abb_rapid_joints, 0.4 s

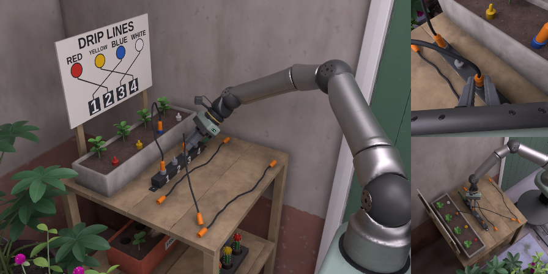R joints 55 62 48 78 5 42 -85, 693 -170 70, 46 55 -70, 76 -65 0, 15. Torso joints 530. Base. Camera 41 819 790, 44 -75 -50, -86 -51 1
MoveAbsJ [55.3,62.1,48.4,78.0,5.5,41.7,-84.5], vmax, fine, tool0;
g_MoveTo 14.7;
Set_torso [529.6];
Set_base [0.0,0.0,0.0];

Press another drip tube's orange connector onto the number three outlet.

MoveAbsJ [55.2,62.1,48.3,77.9,5.5,41.8,-84.5], vmax, fine, tool0;
g_MoveTo 33.6;
Set_base [0.0,0.1,0.0];
